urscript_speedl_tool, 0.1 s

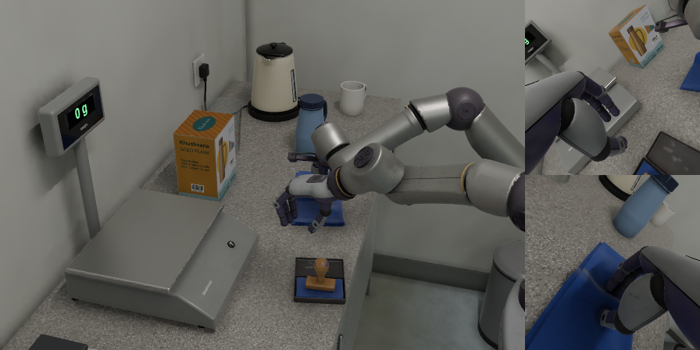R 143 907 1410, -1 100 0, 9 0 100, 30, tips 16 30 136, 25 76 138, 6 77 137, -14 75 134. L 78 773 1093, -17 98 11, 81 21 -55, 34, tips 16 -26 137, 25 -76 138, 5 -76 138, -14 -77 134. Camera 927, 0 52 86, 100 1 0

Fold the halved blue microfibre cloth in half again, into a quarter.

speedl(in_tool([0.000, 0.000, 0.000, 0.00, 0.00, 0.00]), a=5) # right
rq_move(254) # right
set_thumb([0.000, 0.053, -0.018]) # right
set_index([-0.011, -0.036, -0.003]) # right
set_middle([0.000, -0.025, -0.003]) # right
set_ring([0.000, 0.000, 0.000]) # right
speedl(in_tool([0.000, 0.000, 0.000, 0.00, 0.00, 0.00]), a=5) # left
rq_move(174) # left
set_thumb([0.000, 0.000, 0.000]) # left
set_index([0.000, 0.000, 0.000]) # left
set_middle([0.000, 0.000, 0.000]) # left
set_ring([0.000, 0.000, 0.000]) # left
